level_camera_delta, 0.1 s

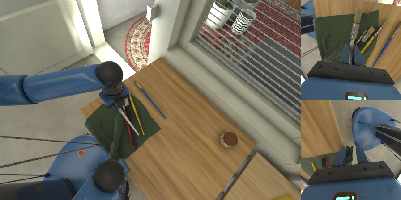R -66 645 1, -2 100 3, -76 1 -65, 32. L -83 591 255, -1 100 0, 79 0 61, 15. Base. Camera 679, 9 90 43, 100 -9 0

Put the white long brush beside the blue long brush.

R502482502500501500500 L531493527500500500486
